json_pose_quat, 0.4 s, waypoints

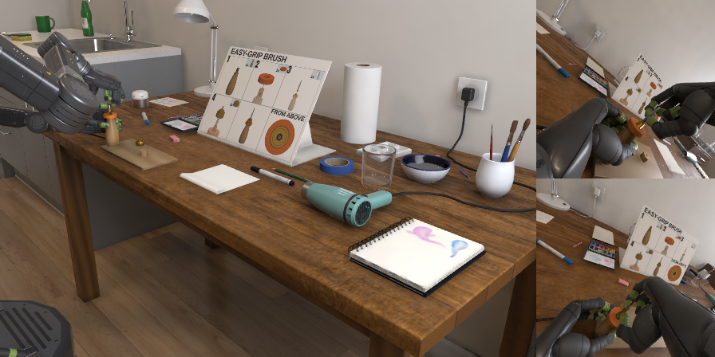R 470 -54 117, 15 11 -98, 93 -36 10, 1, tips 18 34 107, 19 54 109, 7 45 62, -10 43 56, -22 42 51. L 470 -49 74, 17 -98 -9, -98 -17 -5, 21, tips 16 -26 124, 20 -60 126, 4 -63 125, -12 -65 120, -28 -61 109. Base. Camera -193 -1395 476, 64 67 -37, 72 -69 0
{"right": {"position": [0.470, -0.054, 0.117], "rotation": [0.005, -0.820, -0.565, -0.092], "gripper": 0.001, "thumb": [0.018, 0.034, 0.107], "index": [0.019, 0.054, 0.109], "middle": [0.007, 0.045, 0.062], "ring": [-0.010, 0.043, 0.056], "little": [-0.022, 0.042, 0.051]}, "left": {"position": [0.470, -0.049, 0.074], "rotation": [0.421, 0.551, -0.490, 0.529], "gripper": 0.021, "thumb": [0.016, -0.026, 0.124], "index": [0.020, -0.060, 0.126], "middle": [0.004, -0.063, 0.125], "ring": [-0.012, -0.065, 0.120], "little": [-0.028, -0.061, 0.109]}, "base": [0.000, 0.000, 0.000]}

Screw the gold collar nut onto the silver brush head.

{"right": {"position": [0.470, -0.054, 0.160], "rotation": [0.006, -0.815, -0.573, -0.092], "gripper": 0.009, "thumb": [0.018, 0.030, 0.107], "index": [0.018, 0.061, 0.108], "middle": [0.007, 0.044, 0.068], "ring": [-0.010, 0.043, 0.059], "little": [-0.021, 0.039, 0.054]}, "left": {"position": [0.470, -0.049, 0.073], "rotation": [0.421, 0.551, -0.490, 0.528], "gripper": 0.006, "thumb": [0.017, -0.053, 0.115], "index": [0.020, -0.045, 0.120], "middle": [0.005, -0.052, 0.121], "ring": [-0.012, -0.063, 0.120]}}
